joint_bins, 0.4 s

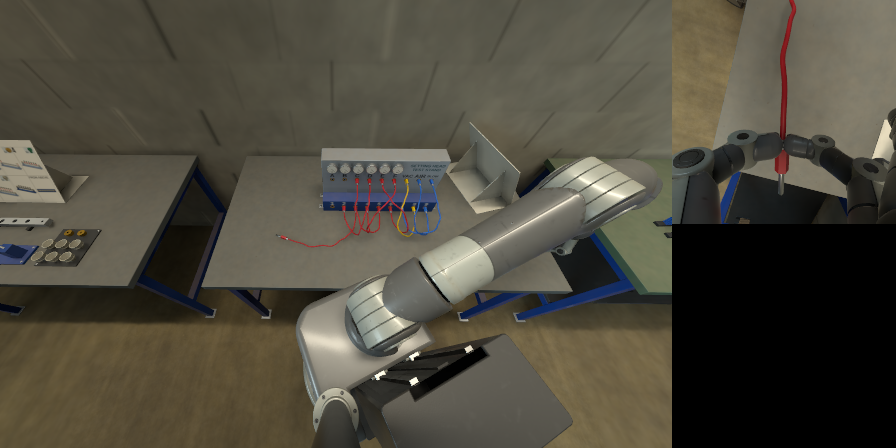R joints 89 56 -1 62 -18 78 -106, 72 -695 993, 5 5 -100, 99 -14 4, 0, tips 0 -14 158, 30 110 168, 0 10 160, -30 108 169. Torso joints 841. Base. Head -24 56. Camera 4 127 1698, 51 -22 -83, -40 -91 0

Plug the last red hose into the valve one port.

110 99 129 135 110 166 111 0 128 130 127 128 125 130 128 125 126 128 126 129 128 128 128 128 128 128
